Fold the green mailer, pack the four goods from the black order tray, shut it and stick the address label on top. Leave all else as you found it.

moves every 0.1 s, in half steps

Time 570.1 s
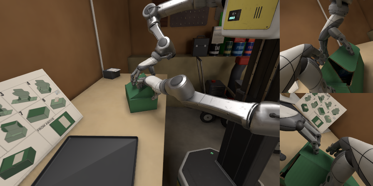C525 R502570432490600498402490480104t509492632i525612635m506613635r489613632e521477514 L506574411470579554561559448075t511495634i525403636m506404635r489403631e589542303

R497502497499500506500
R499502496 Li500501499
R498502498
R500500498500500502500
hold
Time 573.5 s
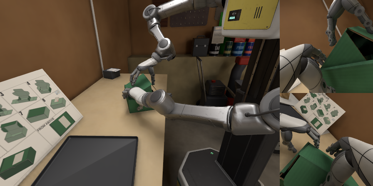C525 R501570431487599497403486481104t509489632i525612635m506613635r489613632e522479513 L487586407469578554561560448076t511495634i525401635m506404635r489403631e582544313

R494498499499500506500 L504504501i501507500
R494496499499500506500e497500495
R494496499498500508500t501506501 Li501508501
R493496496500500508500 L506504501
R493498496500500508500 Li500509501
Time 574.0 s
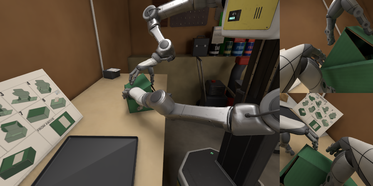C525 R499569431482598496404482481104t509489632i525612635m506613635r489613632e522480513 L487586407469578555561560448076t511495634i525401635m506404635r489403631e582544313

R492498498498500508500 Li500510501
R492498498 Li501511501
R492498498499500506500
R494498499 Li501512500
R496498499499500504500
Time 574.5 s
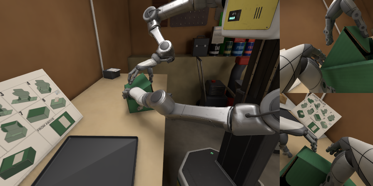C525 R497569430477597495405477481104t509491632i525612635m506613635r489613632e522482513 L488586407469578555561560448076t511495634i525401635m506404635r489403631e583544313

Li501512500
R498498500 Li501513501
hold
Li501513501
Li501514501
R500500500
R500500500500500502500
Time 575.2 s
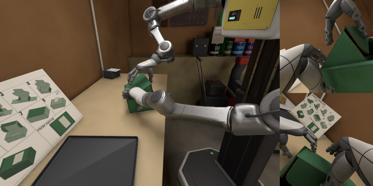C525 R497570430477597495405476481104t509491633i525612635m506613635r489613632e522482513 L487586407469578555561560448076t511495634i525402635m506404635r489403631e582544313

R502504500499500504500 Li500515500
R502508500
R502510500499500504500
R504510501 Li500515500
R506510499501500504500
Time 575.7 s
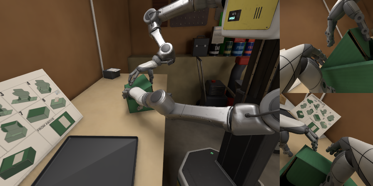C525 R498572431475597494405474481104t509492633i525612635m506613635r489613632e523485513 L487586407469578555561560448075t511495634i525403635m506404635r489403631e582544313

R506510499e497510493
R506510499499500504500
R506506499
R506504501 Li500515500
hold
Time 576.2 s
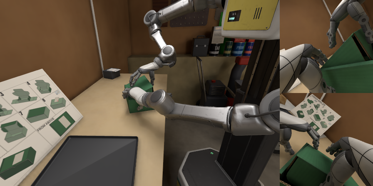C525 R499574431473596494406473481104t509492633i525612635m506613635r489613632e523487513 L487586407469578555561560448075t511495634i525403635m506404635r489403631e582544313

R502502498
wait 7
Li501514500
hold
hold
Li500514500
hold
hold
hold
Li500513500
hold
hold
hold
hold
hold
Li499513500
hold
hold
R512498503500498502500
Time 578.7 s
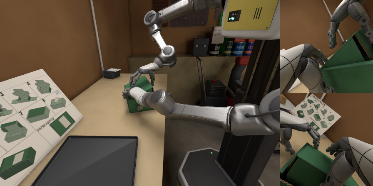C525 R499574431473596494406473481104t509492633i525612635m506613635r489613632e523488513 L488586407469578555561560448075t511495634i524403635m506404635r489403631e582544313

R523498505
R527498506500498500500e503502503 Li501513501
R530498505t500499500
R530500505t499496500
R532502505
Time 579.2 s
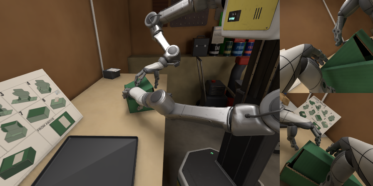C525 R507574433473596494406472480104t509491633i525612635m506613635r489613632e525489515 L488586407469578555561560448075t511495634i525404636m506404635r489403631e582544313

R532502505
R530504505e504510499 Li500512500
R522510503
R514512501
R510512500
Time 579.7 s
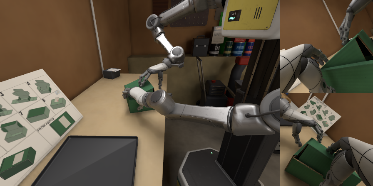C525 R512576434473596494406472480104t509490633i525614634m506615635r489613632e527492515 L488586407469578555561560448074t511495634i525405636m506404635r489403631e583544313

R508510500
R508508500m500497501 Li499510500
R508510500
R508510500i500497501m500496501
R508508500 Li499509499
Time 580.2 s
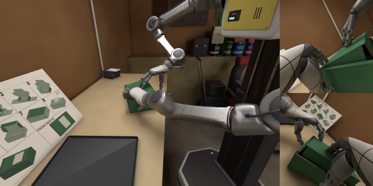C525 R514579434473596494406472480104t509490633i525613635m506615635r489613632e528495515 L488586407469578555561560448074t511495634i525406636m506404635r489403631e582544313

Ri500497501m500495501 L502504498i499508499
R504502501i500497501
Rm500495500 Li499507500
R504500499
Li499506501
R506504499
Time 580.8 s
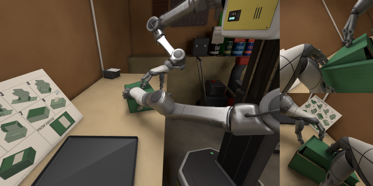C525 R514579434473596494406472480104t509490633i525613635m507613635r489613632e528496515 L488586408470578554560560448074t511495634i525405635m506404635r489403631e582544313

R508508500 Li499506501
R508510500m500496501e497504493 Li499505500
R506512501
R506512501 Li500504500
R506510501
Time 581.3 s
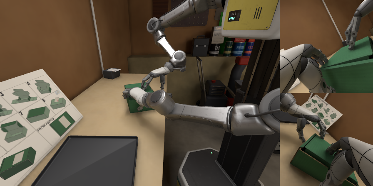C525 R515582435473596494406472480104t509490633i525611635m507612635r489613632e528497514 L488587408470578554560560448074t511495634i525406635m506404635r489403631e582544313

R504508499
R504506499i500501500 Li499503500
R504506499m500497501
R504508499 Li499502501
R504508499m500497501
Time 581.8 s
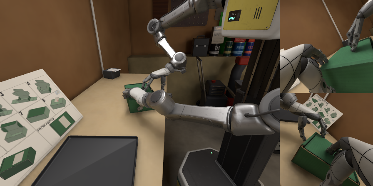C525 R516584435472596494406472480104t509490633i525611635m507612635r489613632e529499514 L488587407470578554561560447074t511495634i525405636m506403635r489403631e582544313

R504510499 Li499501500
R504510499i500502500
R500498500500500498500 L500498500i500501500
Ri500501500 Li500501500
R498498498
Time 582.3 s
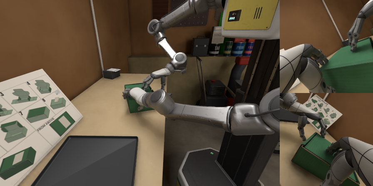C525 R516584435471596494406471480104t509490633i525613635m507612636r489613632e529500514 L488587407470578554561560447074t511495634i525405636m506403635r489403631e582544313

hold
Ri500499500 L502500498i500499500
Rm500498500 L502500498
R502498500t501504501i500496501m500497500r500498500
R498482508t501508501i500493501m500495500r500494500
R496466518t502510501i500490501m500492500r500492500
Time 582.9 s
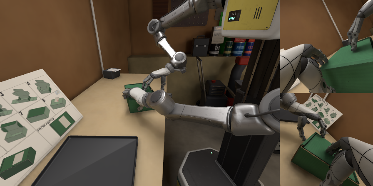C525 R516583436472596494406472480098t509495634i525608636m507609636r489610632e529498515 L488587407470578554561560447075t511495634i525404636m506403635r489403631e582544312

R495460534502502502500t502510500i500490500m500491500r500490500e506458530 Li500499500
R490464547501506504500t502509500i500490500m500490500r500490500
R482476562502510509500t501509500i500490500m500490500r500490500
R476486572503514513500t502509500i500490500m500490500r500490500e524474540
R470490577503514515500t502510500i500490500m500489500r500489500 Li500500499
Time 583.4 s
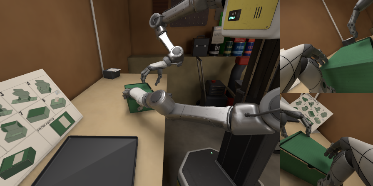C525 R511575450466594497407466486066t512510634i525591636m507593636r489594632e534489526 L488587407470579554561560447075t511495634i525403636m506403635r489403631e582544313

R469492575503514515500t501509500i500490500m500489500r500489500e523474534
R473492576503514513500t501509500i500495500m500493500r500490500
R475490576503514513500t500502500i500495500m500495500r500495500e537486537
R475492576503516515500t500503500m500496500r500497499 Li500500501
R474492578503516515500t500503499i500496499m500498499
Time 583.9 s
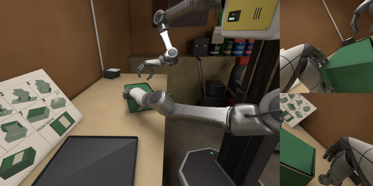C525 R502573472455589505411455498045t513520634i525580636m506581636r489581632e543483536 L488587407470579554561560447076t511495634i525403635m506403635r489403631e582544312

R472492578503514515500t501513498i500493499m500496499r500499500
R470494577503514513500t500501500i500499500m500499500
R469496575503514513500i500503500e516488512
R469500575503514515500
R467504575503514515500i500502500m500501500
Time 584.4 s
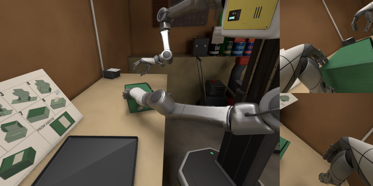C525 R492572494445582513418444508040t514523634i525579635m506579635r489580631e550480542 L488587407470579554561559447076t511495634i525403636m506403635r489403631e582544313

R463506574503514513500t500499500e502502502
R463506574503514513500
R463504572503514513500
R461504571503514513500e499510496
R461506571503514513500
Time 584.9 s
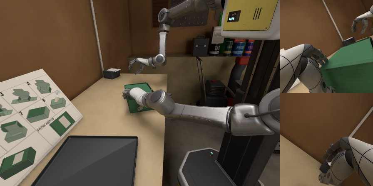C525 R481574515437575522427434517041t514522634i525580635m506580635r489580631e551481542 L488587407470579554561560447076t511495634i525403636m506403635r489403631e582544312

R461508571505514513500
R461510571505516513500e492524490
R460506571503516513500
R458506567503514513500
R461510565503514513500
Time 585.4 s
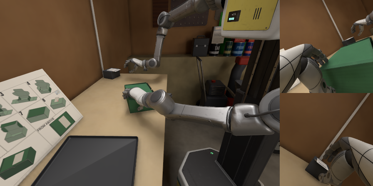C525 R468576535432566533438425524041t514522634i525580635m506580635r489580631e550487540 L488587407470579554561560447076t511495634i525403636m506403635r489403631e582544312

R462514561503512513500
R457516546502510511500e495550476
R456518531502510509500
R463514520501508506500
R475510511502506502500
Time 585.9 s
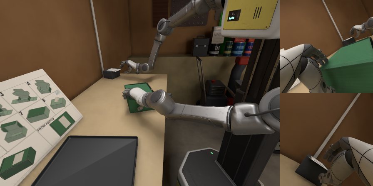C525 R456581548430559540448419528041t514522634i525580635m506580635r489580631e548498534 L488587407470579554561559447076t511495634i525403636m506403635r489403631e582544313

R489504504
hold
R502496498
hold
hold
R500498498500500502500r500499500 Li500501499
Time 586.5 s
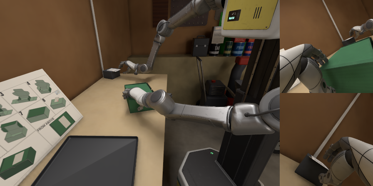C525 R454581549430559542449419528041t514522634i525580635m506580635r489580631e548500533 L488587407470579554561560447076t511495634i525403636m506403635r489403631e582544313

R498498502t501504500i500497500m500496500r500496500
R493500505502500502500t501505500i500493500m500493500r500495500
R488500508503498505500i500495500m500495500r500495500
R484500509505498505500t501504500i500495500m500495500r500495500 Li500500501
R481500510505500507500t501503500i500496500m500496500r500495500
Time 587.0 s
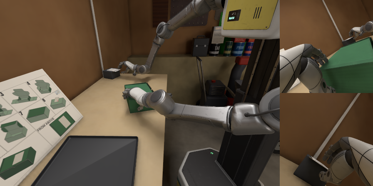C525 R451582551428556542451417526030t515527634i525573635m506573635r489573631e547503531 L488587407470579554561559447075t511495634i525403635m506403635r489403631e582544313

R479500512503500507500t501504500i500496500
R479500514i500498500
R481500512t501513497i499493498m500496499
R484498509502500500500t500501500i500499500m500499500e502526484
R486496507t500504499i500497499m500498499
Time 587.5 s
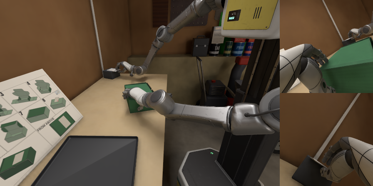C525 R444583555426553543454415525016t516535633i524567635m506568635r489570631e546510526 L488587407470579554561560447075t511495634i525403636m506403635r489403631e582544312

R492498508t499495501i501503501m500502500e505522489
R493496503
Rt499496501i500503501
hold
Li500500499
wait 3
R502496498 Li500500501
hold
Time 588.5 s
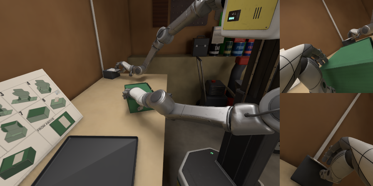C525 R443583556426553543454415525022t515531634i525570635m506570635r489570631e547512525 L488587407470579554561560447075t511495634i525403635m506403635r489403631e582544312

hold
hold
R500492500t500502500i500498500m500499500r500498500
R500490500t501505500i500495500m500496500r500495500
R500492500i500495500r500495500
Rt501504500i500495500m500496500r500495500
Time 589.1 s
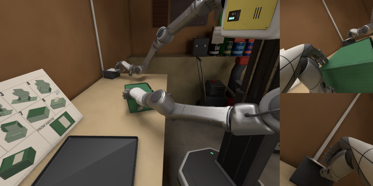C525 R442582556426553543454415525013t516536634i525565636m506566635r489565631e547511525 L488587407470579554561560447075t511495634i525403636m506403635r489403631e582544312

Rt501504500i500495500m500496500r500495500
Ri500495500m500496500r500495500
Rt501504500i500494499m500496500r500494500
Rt501504500i500494499m500496500r500494500 Li500501499
Ri500496500m500496500
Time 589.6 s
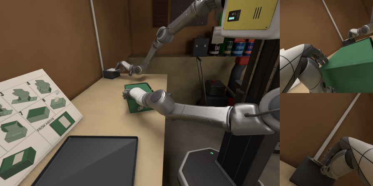C525 R442582556426553543454415525002t517541634i525558635m506560635r489556632e547511525 L488587407470579554561560447075t511495634i525404635m506403635r489403631e582544312

Rt500499500i500501500m500496500
Rm500496500
Rt500504499i499497499m500501500r500497500 Li500500501
Rt501510497i499494498m500500499
Rt501513496i499492498m500499499r500498499
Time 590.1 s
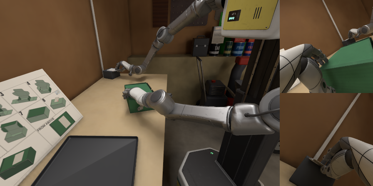C525 R442582556426552543454415525000t517542634i525557635m506558635r489555632e547511525 L488587407470579554561560447075t511495634i525404636m506403635r489403631e582544312

Rt501511497m500498499r500496498
Rt501511497
Rt501510497
R500494498t501510497
R500490498t501510497i498492497
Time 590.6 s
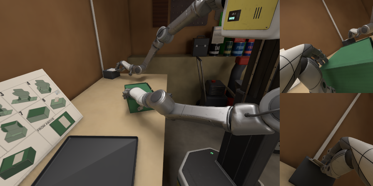C525 R442581556426552543454415525000t517543634i525556636m507557634r489555632e547511525 L488587407470579554561560447075t511495634i525403636m506403635r489403631e582544312

R498488500t501510496m500498499
R498488500t501510496
R498486500t501510497m500499500
R500484500t501510497
R500484500t500510497
